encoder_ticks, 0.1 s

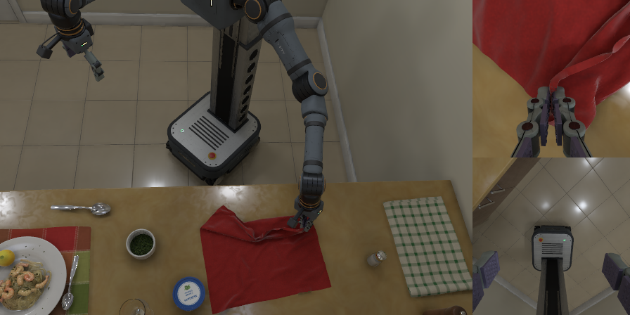R joints 106 -23 11 7 -115 25, 607 27 406, 0 0 -100, 0 -100 0, 106. L joints 16 65 52 51 -76 -31, 406 750 64, 8 26 -96, 4 -97 -25, 4. Torso joints 808. Camera 918 759 1295, -39 -24 -89, -66 75 8
3252,1788,2173,2125,735,2331,106,2232,2792,2640,2628,1180,1698,4,808

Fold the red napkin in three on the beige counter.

3252,1788,2172,2125,735,2331,106,2253,2764,2575,2600,1263,1724,0,808
